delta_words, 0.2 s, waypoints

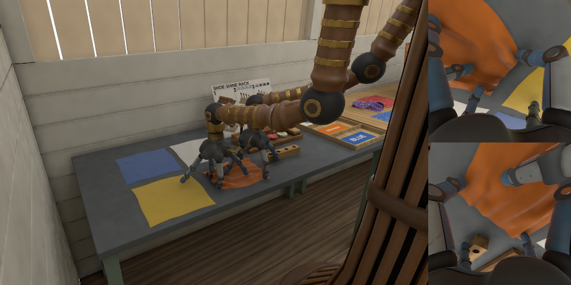R 165 623 1087, 1 100 1, -44 0 90, 167, tips 0 -94 179, 131 0 169, -1 93 180, -132 -2 169. L -2 622 987, -1 100 1, 23 1 -97, 106, tips 0 57 178, 132 0 168, 0 -68 178, -135 0 167. Base. Camera 640, -1 42 91, 100 1 0

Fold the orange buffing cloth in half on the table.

R down 1 tipaway 0 close 2t500500500i507500495m500499500r493502495 L right 1 down 4 near 3 tipnear 1 close 3t500501501i506500496m500505500r494500495 B500500500
